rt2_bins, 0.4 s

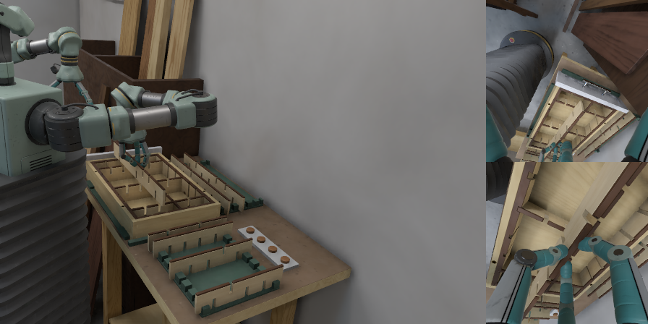R 369 -171 147, 15 -8 -99, 86 -48 17, 21, tips 0 -7 144, 22 11 147, -22 11 147. L 445 210 264, 0 -1 -100, 89 45 0, 142, tips 0 109 127, 95 -55 129, -95 -55 129. Base. Camera -691 -1046 715, 85 38 -37, 44 -89 11

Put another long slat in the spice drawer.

0 113 138 124 128 128 128 243 128 128 128 128 128 128 128 128 128 128 128 128 128 128 128 0 128 128 128 128 128 128 128 128 128 128 128 128
